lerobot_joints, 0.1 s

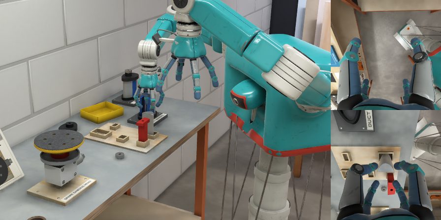R joints 79 87 -82 127 -86 76 146, 359 -336 141, 0 0 -100, -2 100 0, 50, tips 0 -32 123, 32 0 123, 0 32 123, -31 0 123. L joints 104 68 -59 94 -65 115 -34, 417 276 419, 0 0 -100, 0 -100 0, 126, tips 0 73 123, 73 0 123, 0 -73 123, -73 0 123. Torso joints 453. Base. Camera 796 1379 801, -26 -90 -36, -96 28 1
{"right_j1.pos": 79.0, "right_j2.pos": 86.5, "right_j3.pos": -81.7, "right_j4.pos": 127.2, "right_j5.pos": -86.0, "right_j6.pos": 75.5, "right_j7.pos": 145.6, "right_grip.pos": 40, "right_thumb_x.pos": 0.0, "right_thumb_y.pos": -31.5, "right_thumb_z.pos": 123.4, "right_index_x.pos": 32.0, "right_index_y.pos": 0.0, "right_index_z.pos": 123.2, "right_middle_x.pos": 0.0, "right_middle_y.pos": 31.9, "right_middle_z.pos": 123.1, "right_ring_x.pos": -31.5, "right_ring_y.pos": 0.0, "right_ring_z.pos": 122.9, "left_j1.pos": 103.5, "left_j2.pos": 68.4, "left_j3.pos": -59.5, "left_j4.pos": 93.7, "left_j5.pos": -64.7, "left_j6.pos": 115.3, "left_j7.pos": -33.7, "left_grip.pos": 100, "left_thumb_x.pos": 0.0, "left_thumb_y.pos": 72.7, "left_thumb_z.pos": 123.1, "left_index_x.pos": 72.8, "left_index_y.pos": 0.0, "left_index_z.pos": 123.1, "left_middle_x.pos": 0.0, "left_middle_y.pos": -72.8, "left_middle_z.pos": 123.1, "left_ring_x.pos": -72.8, "left_ring_y.pos": 0.0, "left_ring_z.pos": 123.1, "t1.pos": 452.8, "forward.pos": 0.0, "left.pos": 0.0, "turn_left.pos": 0.0}

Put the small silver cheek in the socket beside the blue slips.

{"right_j1.pos": 76.7, "right_j2.pos": 85.5, "right_j3.pos": -82.7, "right_j4.pos": 127.0, "right_j5.pos": -88.8, "right_j6.pos": 73.6, "right_j7.pos": 146.2, "right_grip.pos": 40, "right_thumb_x.pos": 0.0, "right_thumb_y.pos": -31.1, "right_thumb_z.pos": 123.3, "right_index_x.pos": 32.2, "right_index_y.pos": 0.0, "right_index_z.pos": 123.1, "right_middle_x.pos": 0.0, "right_middle_y.pos": 32.0, "right_middle_z.pos": 123.1, "right_ring_x.pos": -31.8, "right_ring_y.pos": 0.0, "right_ring_z.pos": 123.0, "left_j1.pos": 103.6, "left_j2.pos": 68.3, "left_j3.pos": -59.5, "left_j4.pos": 93.6, "left_j5.pos": -64.7, "left_j6.pos": 115.3, "left_j7.pos": -33.7, "left_grip.pos": 100, "left_thumb_x.pos": 0.0, "left_thumb_y.pos": 72.7, "left_thumb_z.pos": 123.1, "left_index_x.pos": 72.8, "left_index_y.pos": 0.0, "left_index_z.pos": 123.1, "left_middle_x.pos": 0.0, "left_middle_y.pos": -72.8, "left_middle_z.pos": 123.1, "left_ring_x.pos": -72.8, "left_ring_y.pos": 0.0, "left_ring_z.pos": 123.1, "t1.pos": 452.8, "forward.pos": -0.1, "left.pos": 0.0, "turn_left.pos": 0.0}
